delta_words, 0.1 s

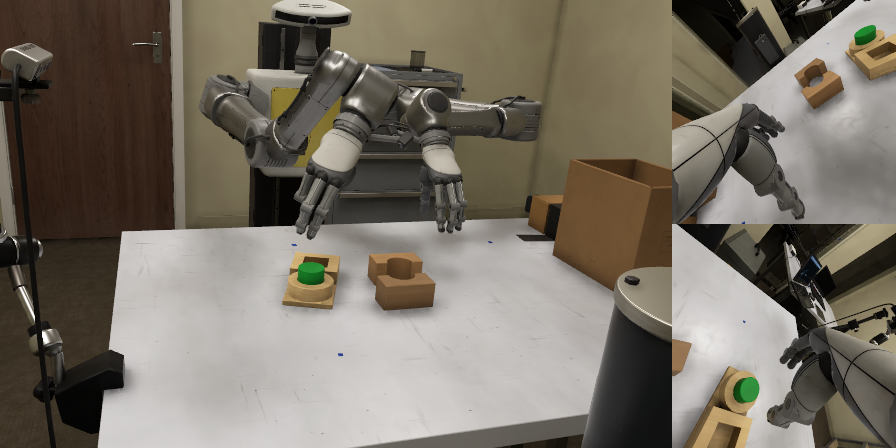R -13 313 947, -32 94 8, -27 -1 -96, 69, tips 12 8 134, 25 93 135, 7 93 136, -11 44 71. L 227 377 1216, 0 100 0, -28 0 96, 104, tips 9 10 133, 25 -112 135, 6 -113 135, -11 -113 131. Camera 453, 2 32 95, 100 -6 0

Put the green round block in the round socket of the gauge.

R right 1 up 2 open 1t500500500i500500500m500500500r500500500 L right 0 tipaway 0
